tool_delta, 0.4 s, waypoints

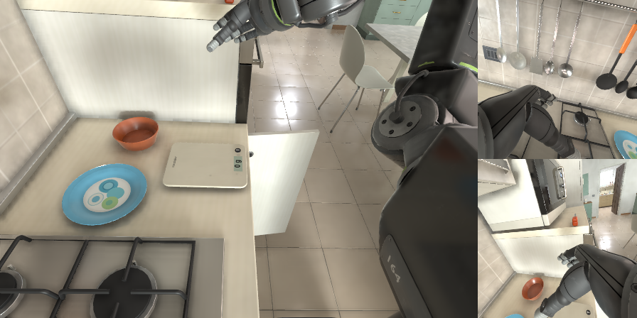R -31 155 474, -77 63 4, 7 2 100, 81, tips 13 -10 103, 18 89 104, 3 89 105, -11 90 102, -24 88 86. L -166 265 3, -36 61 71, 89 0 45, 81, tips 13 10 103, 18 -89 104, 3 -89 105, -11 -90 102, -24 -88 86. Camera 883, 4 69 72, 100 -6 0

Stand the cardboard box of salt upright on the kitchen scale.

R431560579491495557500 L500499501
